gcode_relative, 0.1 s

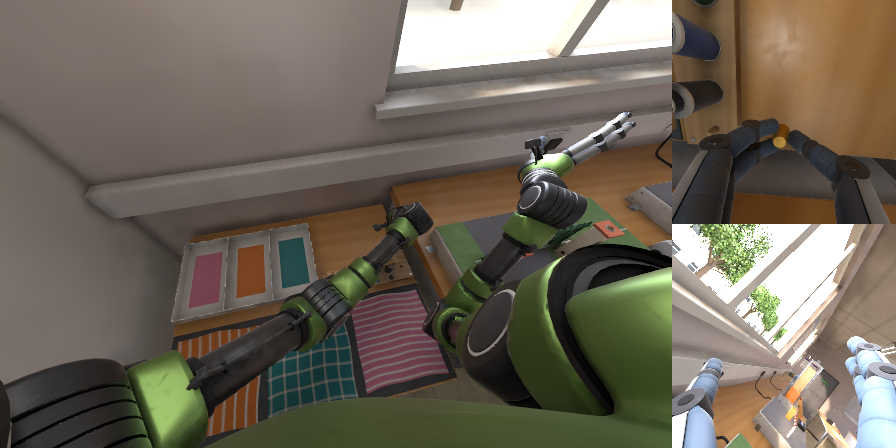R 463 -637 486, 49 -79 36, -68 -10 72, 126, tips 0 -75 146, 12 74 147, -12 74 147. L 496 -290 63, -1 1 -100, 100 5 0, 8, tips 0 12 145, 12 -14 146, -12 -13 146. Base. Head -10 55. Camera 104 -16 791, 56 -10 -82, -17 -98 0

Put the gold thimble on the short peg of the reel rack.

T1 G91 G1 X0.2 Y-0.3 Z-0.2
T2 G91 G1 X-12.5 Y-7.7 Z-0.9 A-0.1 B-0.1 C-0.2 S0.0
